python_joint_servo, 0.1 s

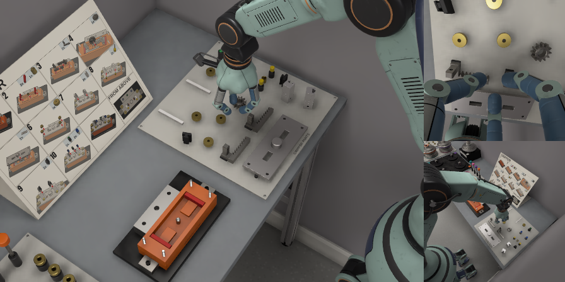R joints 5 26 103 2 45 103, 478 -39 99, 0 2 -100, -34 -94 -1, 22, tips 0 -19 147, 16 9 147, -16 10 147. Torso joints 287. Base. Camera 47 704 1153, 32 -49 -81, -83 -56 0
arm.servo_j([0.087, 0.449, 1.796, 0.038, 0.779, 1.802])
arm.gripper.move(0.022)
arm.move_thumb(0.000, -0.019, 0.147)
arm.move_index(0.016, 0.009, 0.147)
arm.move_middle(-0.016, 0.010, 0.147)
torso.move(0.287)
base.move(0.000, 0.000, 0.000)

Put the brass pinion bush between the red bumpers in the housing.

arm.servo_j([0.200, 0.481, 1.746, 0.043, 0.791, 1.740])
arm.move_thumb(0.000, -0.020, 0.147)
